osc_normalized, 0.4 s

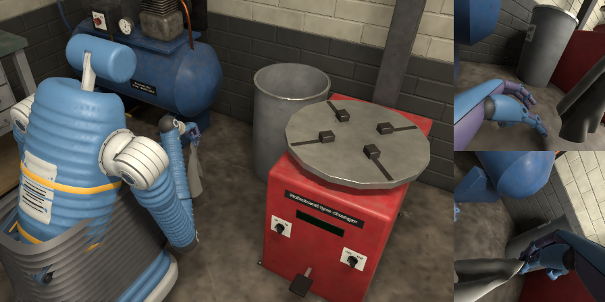R 670 1 432, 23 -23 -94, 97 14 20, 0, tips 11 38 143, 26 41 142, 7 48 145, -9 36 57. L 681 203 226, -18 -86 -47, -98 21 -1, 47, tips 15 -10 144, 23 -72 142, 6 -72 142, -9 -31 70. Camera -512 -952 1584, 66 43 -62, 54 -84 -1

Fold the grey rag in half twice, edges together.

[-0.015, 0.047, 0.016, -0.030, -0.001, 0.316, 0.99, 0.000, 0.000, 0.000, 0.000, 0.000, 0.000, 0.000, 0.000, 0.000, 0.000, 0.000, 0.000, 0.000, 0.000, 0.000, 0.000, 0.000, 0.000, 0.19, 0.000, 0.000, 0.000, 0.000, 0.000, 0.000, 0.000, 0.000, 0.000, 0.000, 0.000, 0.000]
